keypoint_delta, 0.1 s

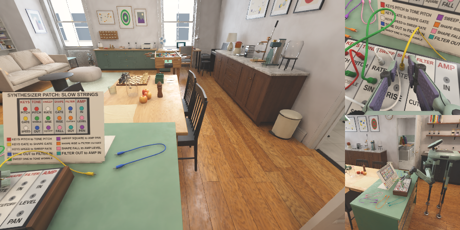R -534 390 263, -27 71 65, 93 0 37, 24. Base. Head -1 31. Camera 490, 0 52 86, 100 0 0

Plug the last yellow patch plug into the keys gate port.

R506466486504506494504506494 B500500500
